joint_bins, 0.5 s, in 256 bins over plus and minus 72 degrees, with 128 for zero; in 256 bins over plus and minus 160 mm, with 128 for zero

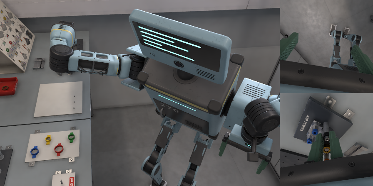R joints 137 43 81 101 88 78 -51, 42 -744 84, -2 -21 -98, 100 -10 0, 14. L joints 31 128 30 129 -43 85 -133, 319 292 244, 0 0 -100, 0 -100 0, 110. Torso joints 367. Base. Camera 909 260 951, -65 -38 -66, -53 85 3

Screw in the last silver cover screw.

124 126 129 127 126 126 159 0 128 128 128 128 128 128 128 255 128 128 128 128
